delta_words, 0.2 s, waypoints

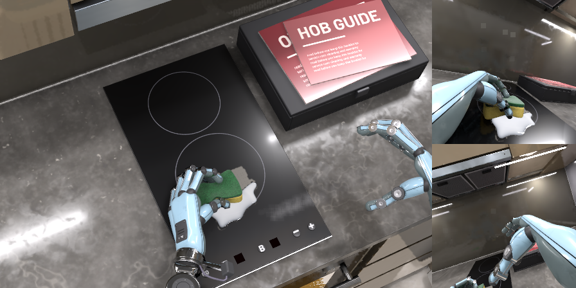R 341 1127 528, -88 47 7, -9 -31 95, 108, tips 16 23 126, 25 155 127, 7 155 127, -11 156 122, -28 156 103. L 89 1352 568, 68 56 47, 40 25 -88, 37, tips 17 -62 127, 25 -113 127, 6 -117 128, -11 -119 123, -28 -115 106. Camera 1385, 6 89 45, 100 -6 0

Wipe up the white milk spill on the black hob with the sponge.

R left 1 tipaway 0 L left 7 down 1 near 20 tipaway 0 close 15t498498500i500500500m500504499r500500499l500501500
